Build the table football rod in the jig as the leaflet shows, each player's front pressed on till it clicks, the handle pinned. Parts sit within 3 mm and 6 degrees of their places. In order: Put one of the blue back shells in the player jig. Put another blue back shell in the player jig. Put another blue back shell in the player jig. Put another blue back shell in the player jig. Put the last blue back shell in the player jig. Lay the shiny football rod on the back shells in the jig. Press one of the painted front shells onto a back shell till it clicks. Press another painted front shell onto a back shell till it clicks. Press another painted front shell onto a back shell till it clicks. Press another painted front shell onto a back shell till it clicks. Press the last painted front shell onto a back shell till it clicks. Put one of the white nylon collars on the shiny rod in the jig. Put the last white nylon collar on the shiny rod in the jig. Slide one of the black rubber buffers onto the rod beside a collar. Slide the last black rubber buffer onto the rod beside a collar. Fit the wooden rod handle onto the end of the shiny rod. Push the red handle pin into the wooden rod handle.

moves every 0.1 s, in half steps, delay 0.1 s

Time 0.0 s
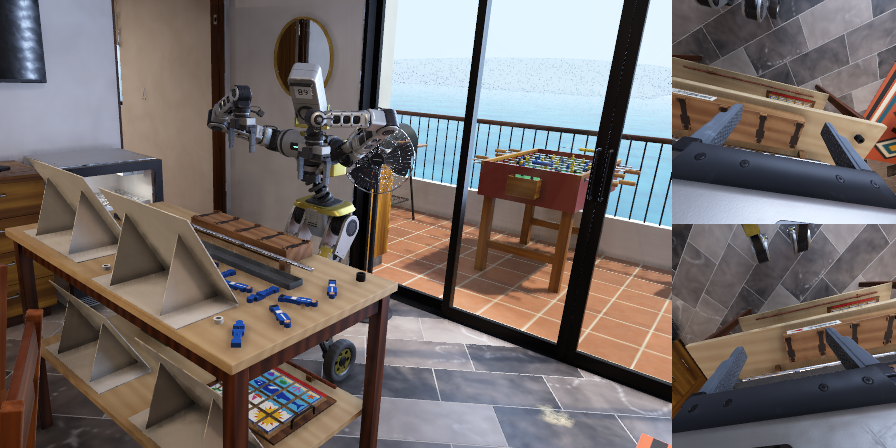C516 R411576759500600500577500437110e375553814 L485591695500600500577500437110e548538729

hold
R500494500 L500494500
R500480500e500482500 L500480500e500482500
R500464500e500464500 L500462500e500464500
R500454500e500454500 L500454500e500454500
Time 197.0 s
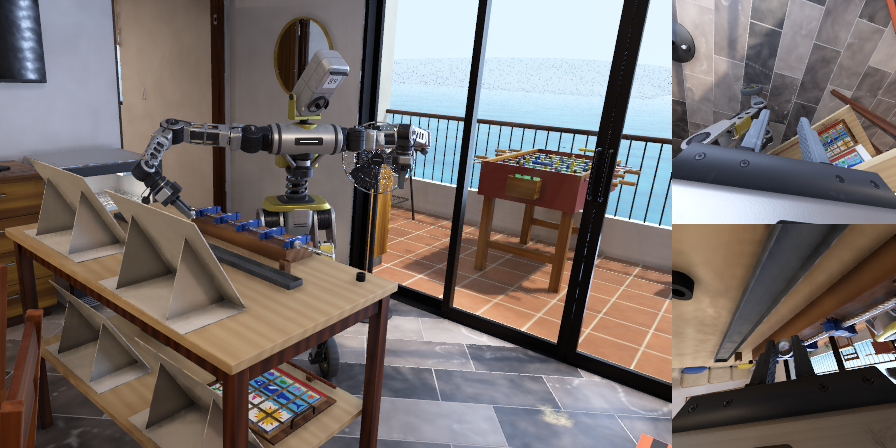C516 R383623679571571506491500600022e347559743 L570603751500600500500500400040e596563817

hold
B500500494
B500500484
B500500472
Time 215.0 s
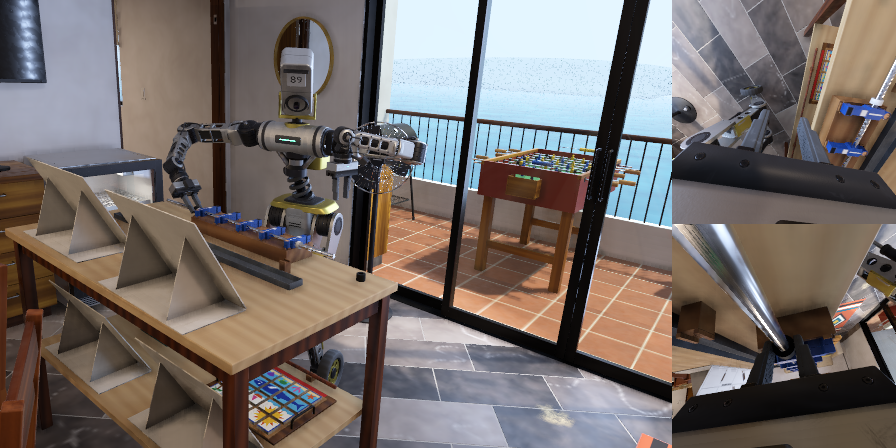C516 R373634733555571455564500577027e340571826 L510604691500600500429500429040e575563719

hold
hold
R500500500500500500523
hold
hold
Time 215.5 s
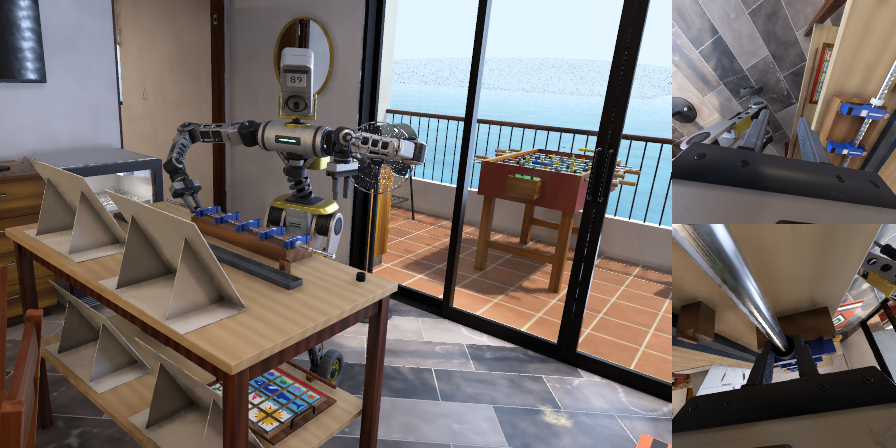C516 R373634733555571455564500577032e340571826 L510603691500600500429500429040e575563719

hold
R498498502
R485484511
R473466524502500502500
R470448538511500513500
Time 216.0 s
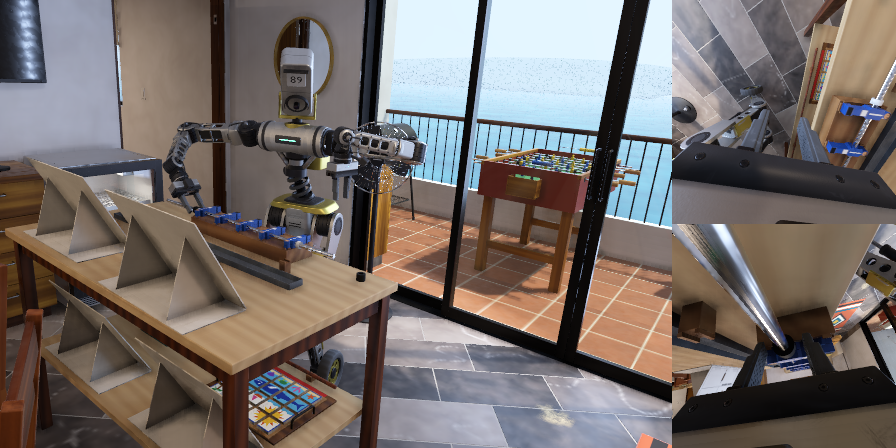C516 R371633734555571455564500577050e340570827 L510603691500600500430500429040e575563719

R471438550523498525500
R477434559534498538500
R480434565541500548500
R480432567545500555500
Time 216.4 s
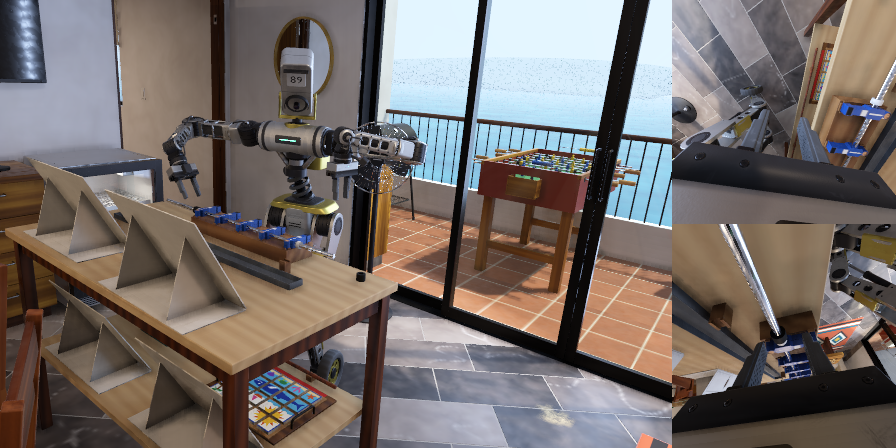C516 R365618746538588470563499578050e343564834 L510603691500600500430500429040e575563719

R478432565543500553500
R481444553536500542500
R486460537524500529500
R493480520513500517500
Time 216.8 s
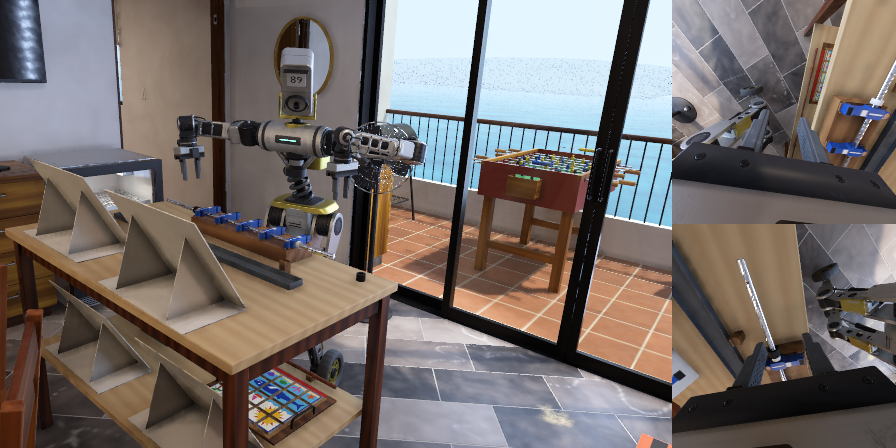C516 R361606758507600494564500577050e341565830 L510603691500600500429500429040e575563719

hold
hold
hold
hold
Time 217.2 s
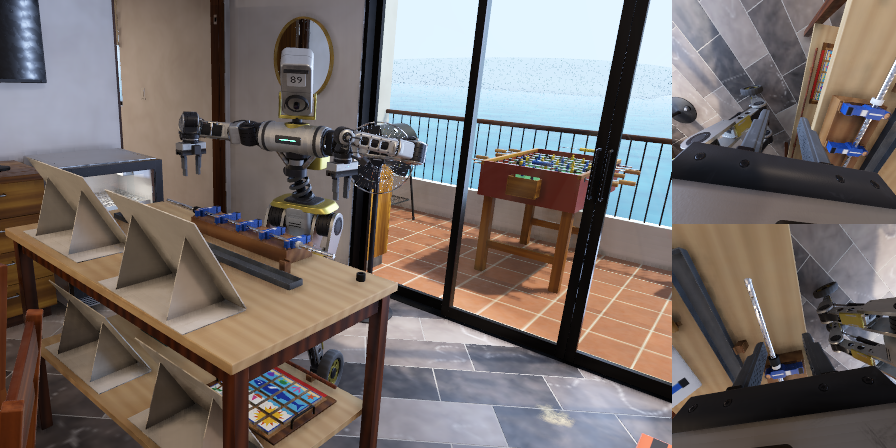C516 R360604760500600500564500577050e340565828 L510603691500600500429500429040e575563719

hold
R502500498
hold
hold
hold
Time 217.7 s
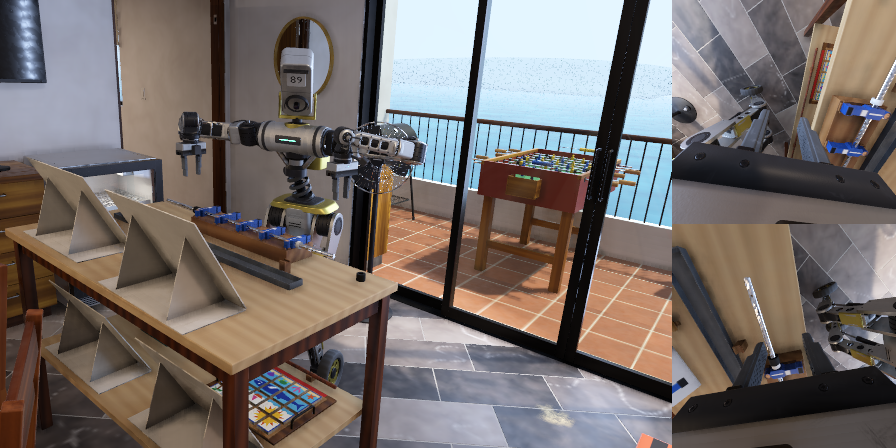C516 R361604760500600500564500577050e340565827 L510603691500600500429500429040e575563719

L515512479488506495512
L535526454476514491500
L552540431465522484500
L563548415455526477500
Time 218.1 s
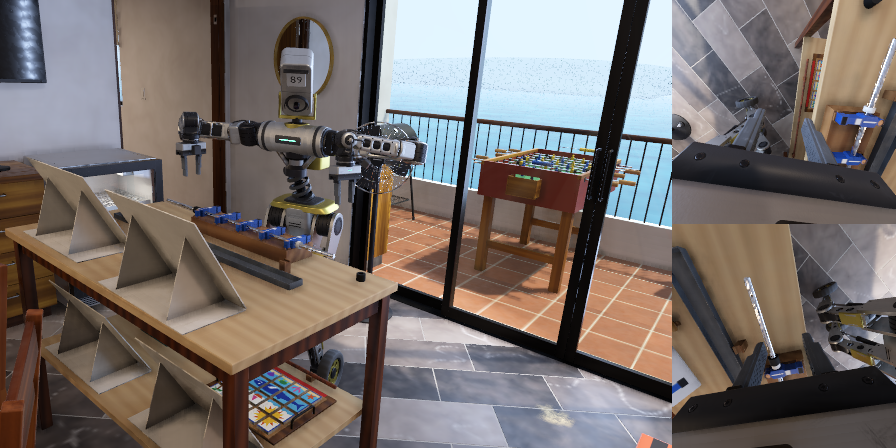C516 R361604760500600500564500577050e340565827 L515607684504599488425496434052e576564721

L570552406451530473500
L572550404452530469500
L569546408454526467500
L563542415458524470500
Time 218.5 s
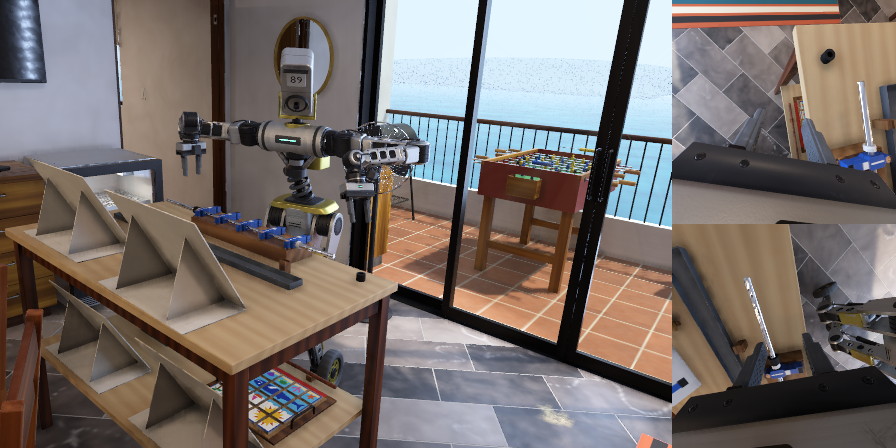C516 R361604760500600500564500577050e340565827 L532619662519584450410494456052e581564729

L548532435465518474500
L532522458477512483500
L515510479488506491500
hold
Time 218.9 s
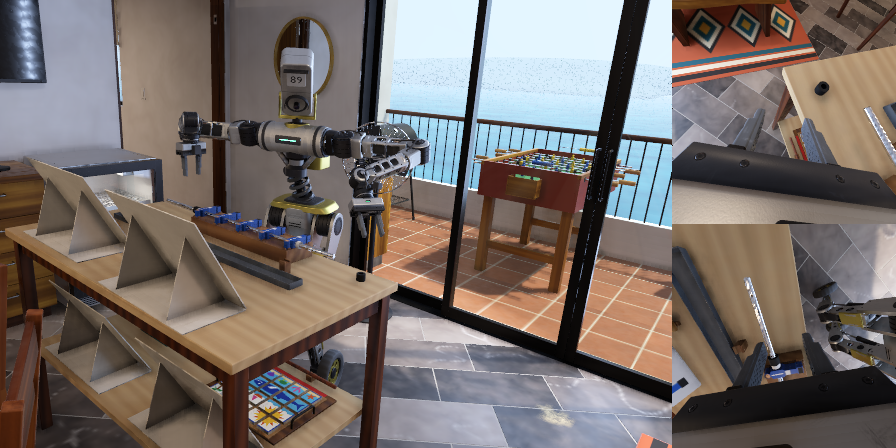C516 R361604760500600500564500577050e340565827 L539624652524571434406500465052e581564730

hold
hold
B500500502
B500500507
B500500515
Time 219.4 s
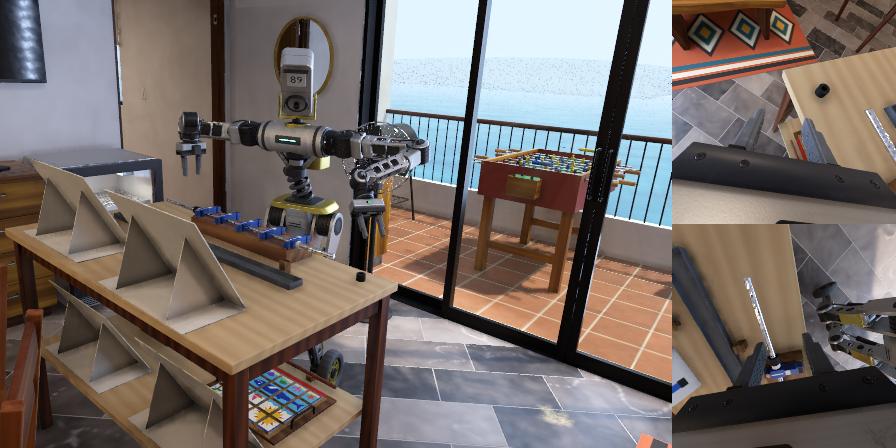C516 R361604760500600500564500577050e340565827 L539624652525571434406500465052e581564730

B500500524
L502502500 B500500532
B500500539
B500500546
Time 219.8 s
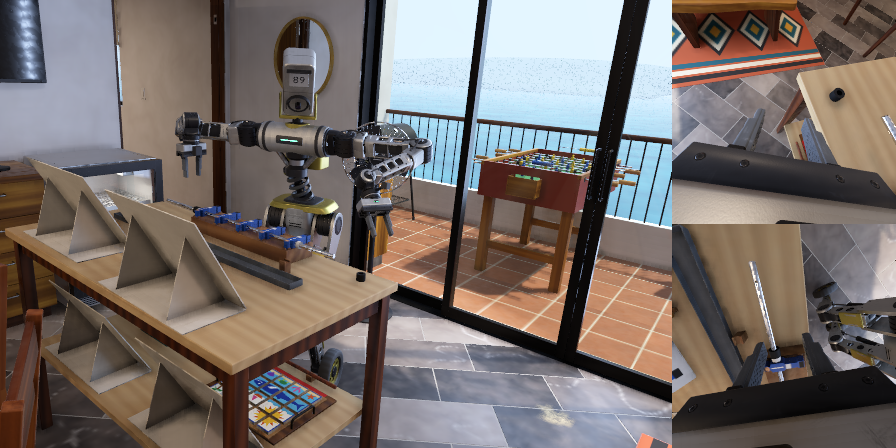C516 R364604751500600500557500582050e337565814 L551625658530571436409500458052e587564741

R502500498 L502500500 B500500553
B500500559
B500500565
B500500570
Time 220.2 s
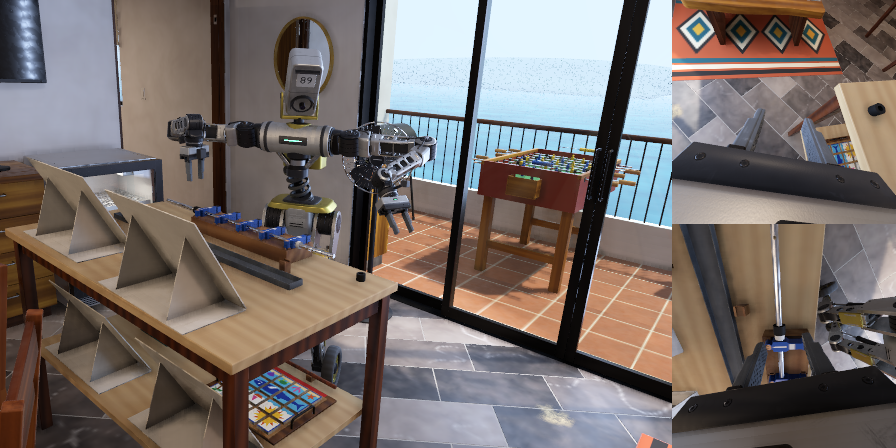C516 R371604737500600500545500589050e336565798 L569625671538571441416500445052e592564757

L500500502 B500500574
B500500577
B500500580
L502500500 B500500582
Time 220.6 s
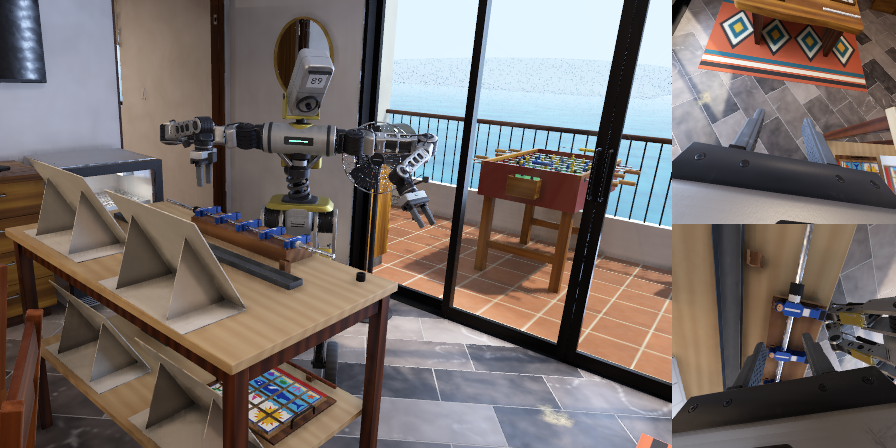C516 R388604715500600500522500598050e340565761 L596625701552571452432500426052e597564793

B500500584
B500500584
B500500583
B500500582
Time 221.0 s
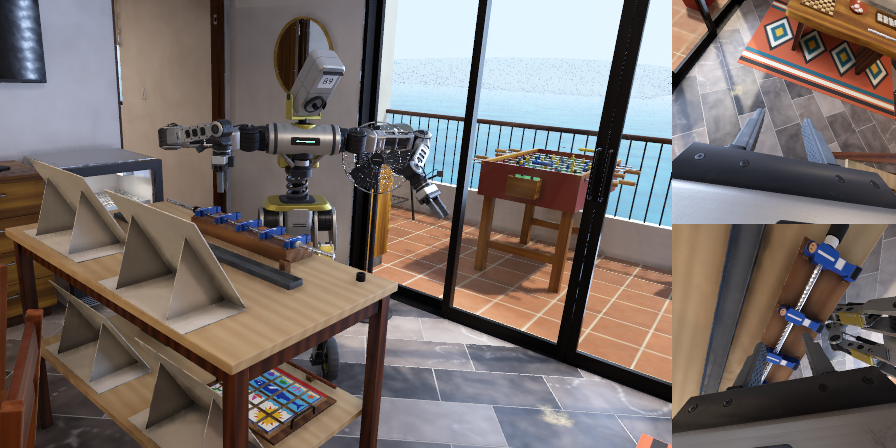C516 R407604699500600500500500600050e348565738 L614625731561571465450500413052e595564818

B500500580
B500500578
B500500574
B500500569
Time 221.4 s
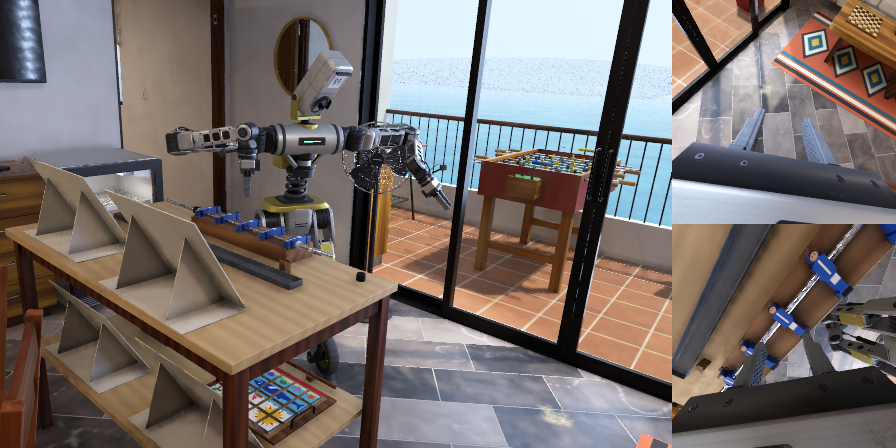C516 R434604687500600500473500596050e370565705 L625625773568571482475500403052e582564854

B500500564
B500500559
L500500498 B500500553
B500500546
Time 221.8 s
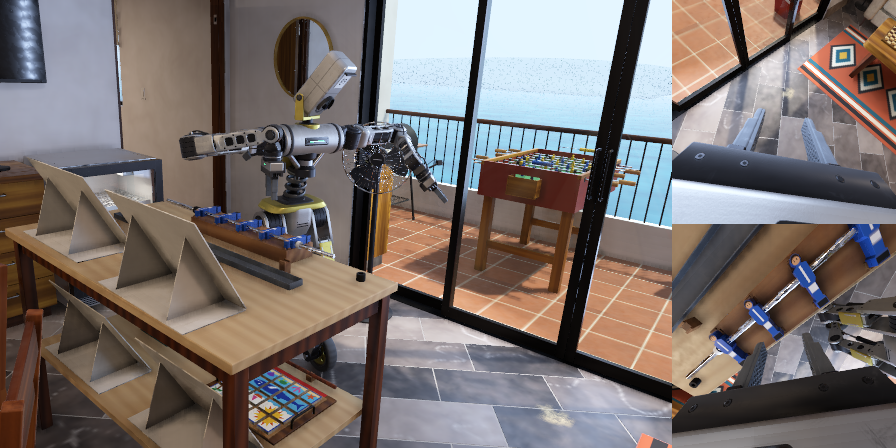C516 R455604683500600500455500590050e387565689 L626625802570571495493500400052e570564874

B500500538
R498500500 B500500530
L500498498 B500500523
B500500515
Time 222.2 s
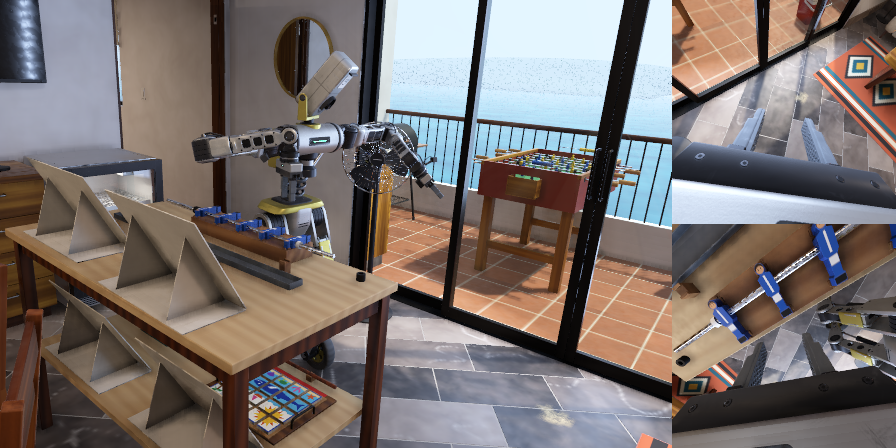C516 R466604682500600500447500585050e396565683 L624625818570571502503500400052e563564882

L500500496 B500500507
B507500502
B520500500
R502502498 B536500499
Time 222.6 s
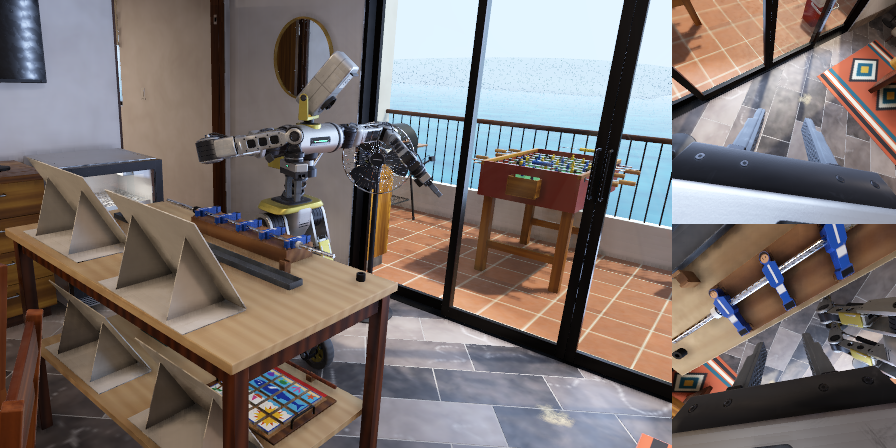C516 R469604682500600500444500583050e399565681 L624624822570571504506500400052e562564884

B548500500
B555500500
B555500500
B549500500
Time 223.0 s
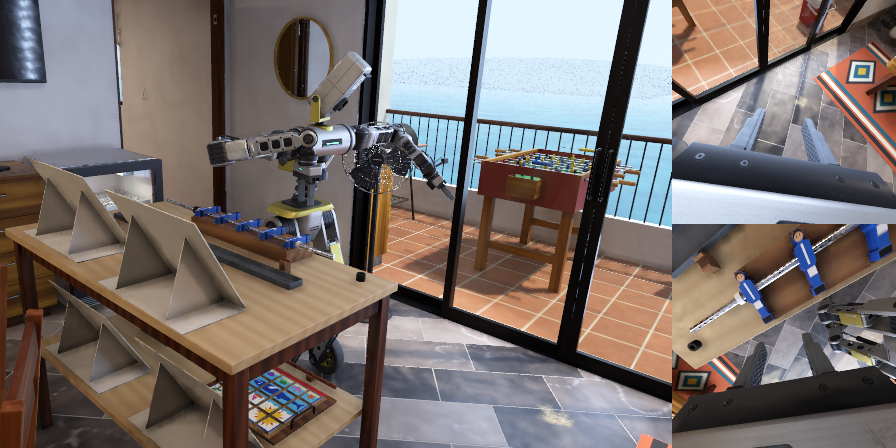C516 R483604669500600500444500583050e413565669 L638624809570571504506500400052e576564871

R498500500 B538500500
B523500500
R496498502500500500500 B507500499
B499500495
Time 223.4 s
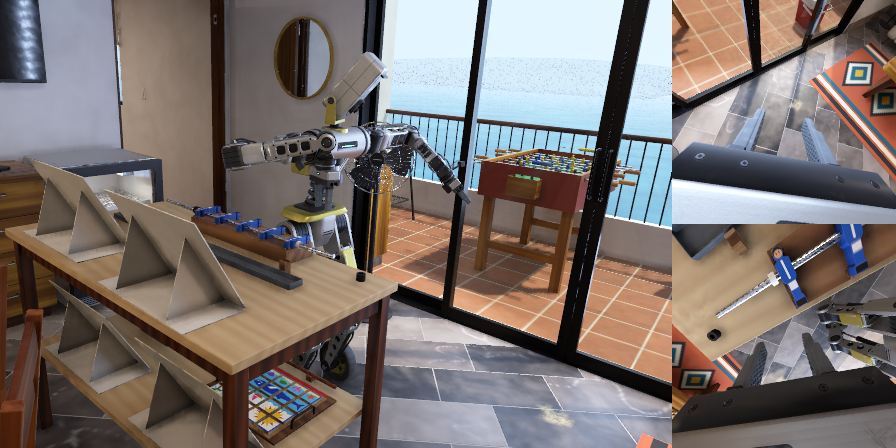C516 R497604657500600500444500583050e426565657 L652625797570571505506500400052e589564859

B498500488
L500500500 B499500481
B500500474
L498500500 B501500467
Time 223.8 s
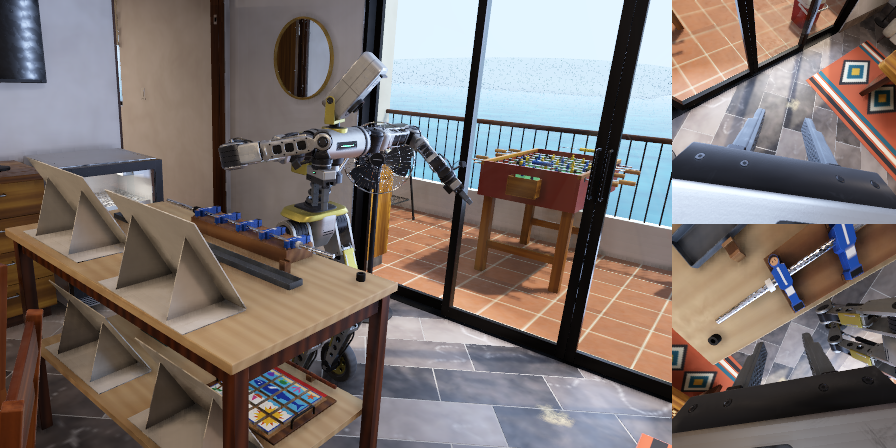C516 R491604658500600500448500585050e419565661 L652625791570571501502500400052e593564855

L500500498 B501500461
L500500496500502500500 B501500455
B500500449
R498500500 B500500443
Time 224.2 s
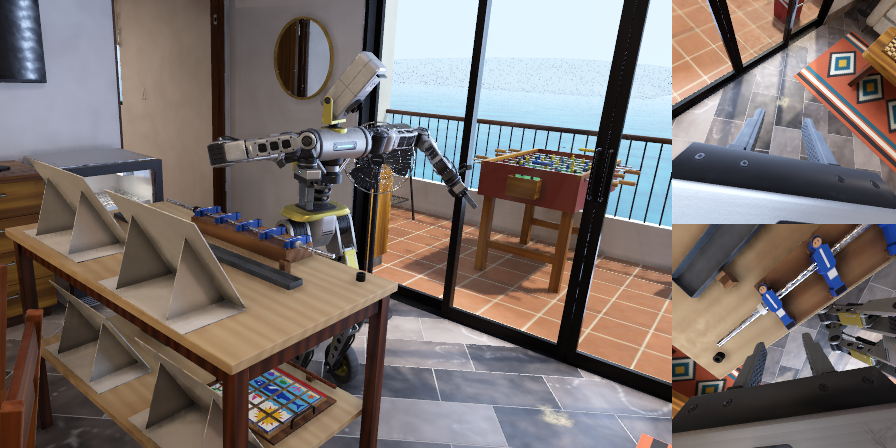C516 R480604659500600500457500590050e410565669 L653625774570571494491500400052e601564845

B500500438
B500500434
B500500429
R500500502 L500500500 B500500425
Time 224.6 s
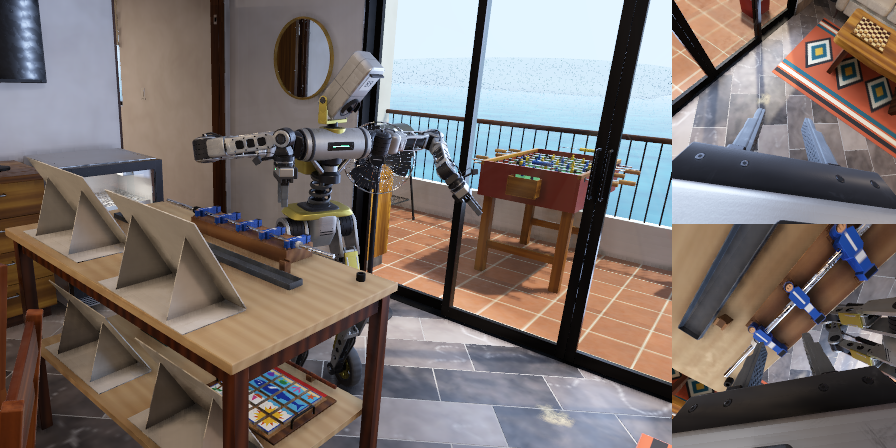C516 R457604664500600500477500597050e388565691 L651625741567571479470500404052e615564818

L500500498 B500500422
B500500420
R498500500 B500500418
B500500416
